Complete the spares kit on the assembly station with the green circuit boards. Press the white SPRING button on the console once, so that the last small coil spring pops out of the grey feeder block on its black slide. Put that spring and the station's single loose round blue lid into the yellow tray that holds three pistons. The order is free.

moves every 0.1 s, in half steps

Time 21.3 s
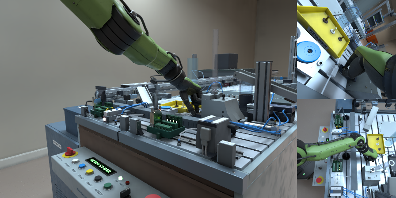C509 R543548439526593473574499567001t515535624i516557626m507545565r490542558e482483371

R501488502500504500500
R500482500500506500500
R498480501500506500500
R498480501500506500500
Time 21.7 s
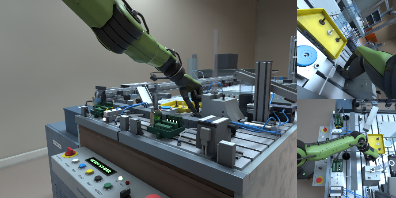C509 R543545439525593472576499564001t515535624i516557626m507545564r490542558e482482371

R501480502500506500500
R501482502500506500500
R500484500500506500500
R498488501
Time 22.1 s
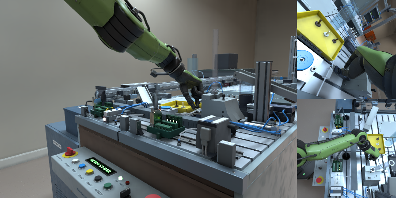C509 R543542439524593471579499561001t515535624i516557626m507545564r490542558e483482371

hold
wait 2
R498498501
R496494505500498500500
R494488512502494499500
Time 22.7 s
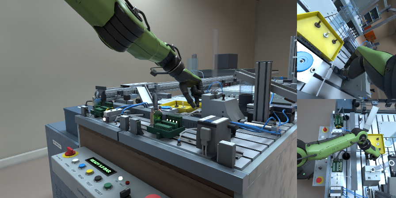C509 R543541440524593471579499561001t515535624i516557626m507545564r490542558e483481371

R493484518503492498500
R491482524503488498500
R488482531502486496500
R488486534502484496500
